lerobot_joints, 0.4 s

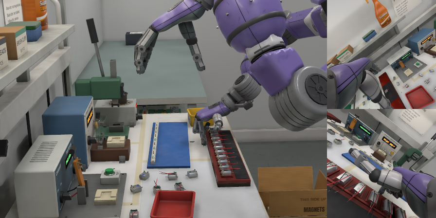R joints 90 73 -105 121 -2 -44 93, 458 -270 12, 19 1 -98, 98 6 19, 0, tips 120 34 39, 18 45 124, 6 44 74, -10 40 66. L joints 94 42 -21 108 53 -115 31, 534 264 370, 0 0 -100, -100 0 0, 96, tips 15 12 123, 21 -106 124, 4 -106 125, -13 -107 122. Torso joints 405. Base. Camera 492 1248 570, 6 -96 -28, -100 -5 -3
{"right_j1.pos": 89.7, "right_j2.pos": 73.1, "right_j3.pos": -105.1, "right_j4.pos": 120.5, "right_j5.pos": -1.6, "right_j6.pos": -44.4, "right_j7.pos": 93.0, "right_grip.pos": 0, "right_thumb_x.pos": 120.1, "right_thumb_y.pos": 34.0, "right_thumb_z.pos": 38.9, "right_index_x.pos": 17.6, "right_index_y.pos": 45.4, "right_index_z.pos": 123.7, "right_middle_x.pos": 6.3, "right_middle_y.pos": 43.8, "right_middle_z.pos": 74.1, "right_ring_x.pos": -9.8, "right_ring_y.pos": 40.4, "right_ring_z.pos": 66.3, "left_j1.pos": 94.2, "left_j2.pos": 42.3, "left_j3.pos": -21.2, "left_j4.pos": 107.7, "left_j5.pos": 53.1, "left_j6.pos": -114.9, "left_j7.pos": 30.6, "left_grip.pos": 100, "left_thumb_x.pos": 15.0, "left_thumb_y.pos": 12.0, "left_thumb_z.pos": 123.1, "left_index_x.pos": 21.1, "left_index_y.pos": -105.7, "left_index_z.pos": 124.2, "left_middle_x.pos": 4.0, "left_middle_y.pos": -106.2, "left_middle_z.pos": 125.3, "left_ring_x.pos": -12.6, "left_ring_y.pos": -106.9, "left_ring_z.pos": 121.5, "t1.pos": 404.5, "forward.pos": 0.0, "left.pos": 0.0, "turn_left.pos": 0.0}

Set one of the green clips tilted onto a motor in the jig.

{"right_j1.pos": 89.6, "right_j2.pos": 74.4, "right_j3.pos": -104.9, "right_j4.pos": 119.3, "right_j5.pos": -1.6, "right_j6.pos": -42.0, "right_j7.pos": 92.6, "right_grip.pos": 1, "right_thumb_x.pos": 120.1, "right_thumb_y.pos": 33.6, "right_thumb_z.pos": 39.2, "right_index_x.pos": 16.7, "right_index_y.pos": 48.2, "right_index_z.pos": 124.3, "right_middle_x.pos": 5.9, "right_middle_y.pos": 44.0, "right_middle_z.pos": 74.6, "right_ring_x.pos": -9.8, "right_ring_y.pos": 40.4, "right_ring_z.pos": 66.2, "left_j1.pos": 94.2, "left_j2.pos": 42.3, "left_j3.pos": -21.2, "left_j4.pos": 107.7, "left_j5.pos": 53.1, "left_j6.pos": -114.9, "left_j7.pos": 30.6, "left_grip.pos": 100, "left_thumb_x.pos": 15.0, "left_thumb_y.pos": 12.0, "left_thumb_z.pos": 123.1, "left_index_x.pos": 21.1, "left_index_y.pos": -105.7, "left_index_z.pos": 124.2, "left_middle_x.pos": 4.0, "left_middle_y.pos": -106.2, "left_middle_z.pos": 125.3, "left_ring_x.pos": -12.6, "left_ring_y.pos": -106.9, "left_ring_z.pos": 121.5, "t1.pos": 404.5, "forward.pos": -0.1, "left.pos": 0.0, "turn_left.pos": 0.0}
